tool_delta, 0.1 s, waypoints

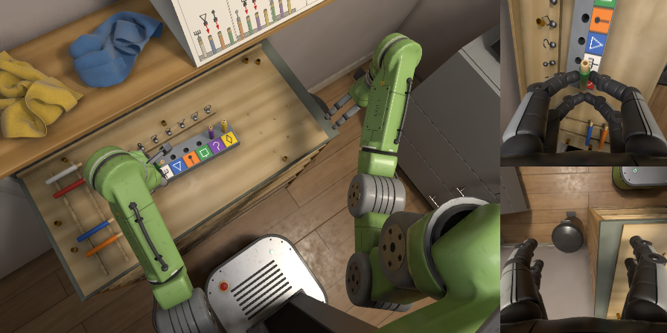R 360 820 411, 0 100 0, -83 0 -56, 126, tips 18 -74 147, 18 74 147, -18 74 147, -18 -74 147. L -185 772 195, -1 97 26, 64 21 -74, 9, tips 18 13 146, 18 -12 146, -18 -4 146, -18 7 146. Base. Camera 894, 8 96 27, 100 -8 0

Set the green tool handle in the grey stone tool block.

R500500500500500500500 L591503514490551487491t500492496i500512495m500512494r500488494 B500501500
